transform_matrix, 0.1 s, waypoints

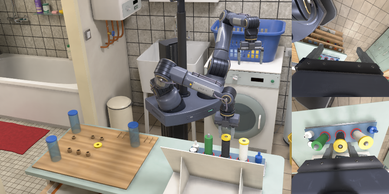R 537 -119 163, 0 0 -100, 76 65 0, 45. L 248 281 353, 16 -11 -98, 56 83 0, 110. Base. Camera 1595 -1024 1125, -80 37 -47, 46 89 -8
right matrix: -0.647 0.763 -0.001 0.537 0.763 0.647 0.000 -0.119 0.000 -0.001 -1.000 0.163; gripper: 0.045
left matrix: -0.809 0.564 0.165 0.248 0.552 0.826 -0.113 0.281 -0.200 0.000 -0.980 0.353; gripper: 0.110
base: 0.000 0.000 0.000

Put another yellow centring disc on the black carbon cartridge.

right matrix: -0.647 0.763 -0.003 0.537 0.763 0.647 0.007 -0.119 0.007 0.002 -1.000 0.155; gripper: 0.037
left matrix: -0.811 0.561 0.164 0.248 0.550 0.828 -0.112 0.280 -0.198 -0.001 -0.980 0.353
base: 0.001 -0.001 0.000
